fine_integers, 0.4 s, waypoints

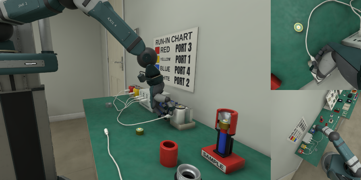R 505 535 847, 74 29 -60, -64 7 -76, 1, tips 19 34 108, 19 56 107, 7 45 62. Base. Camera 885 155 1060, -84 50 -21, 51 86 -1
50506,53466,84654,-16530,15382,-4861,136,1943,3428,10763,1892,5644,10685,663,4484,6237,0,0,0

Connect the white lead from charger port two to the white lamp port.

50430,53016,84629,-16495,15382,-4859,60,2056,5696,9228,2323,3730,9365,661,4485,6224,4,0,5
